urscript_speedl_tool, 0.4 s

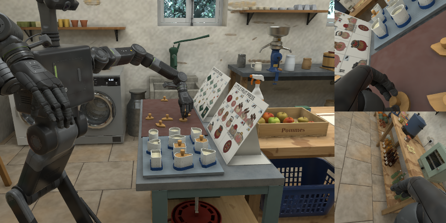R -279 224 630, 0 100 0, 89 0 -45, 96, tips 15 -12 123, 21 106 124, 4 106 125, -13 107 122, -28 104 102. L 96 541 1557, 1 100 0, -31 0 95, 14, tips 15 -32 125, 24 -61 126, 6 -60 126, -10 -41 66, -21 -40 59. Base. Camera 587, 0 32 95, 100 0 0

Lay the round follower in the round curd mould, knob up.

speedl(in_tool([0.000, 0.000, 0.000, 0.00, 0.00, 0.00]), a=5) # right
rq_move(0) # right
set_thumb([0.000, 0.000, 0.000]) # right
set_index([0.000, 0.000, 0.000]) # right
set_middle([0.000, 0.000, 0.000]) # right
set_ring([0.000, 0.000, 0.000]) # right
set_little([0.000, 0.000, 0.000]) # right
speedl(in_tool([0.000, 0.001, 0.009, 0.00, 0.00, 0.00]), a=5) # left
rq_move(255) # left
set_thumb([0.002, -0.016, -0.004]) # left
set_index([-0.002, 0.011, -0.001]) # left
set_middle([0.000, 0.010, -0.002]) # left
set_ring([0.000, 0.001, -0.004]) # left
set_little([0.000, 0.000, 0.000]) # left
set_base([0.000, 0.000, 0.000])
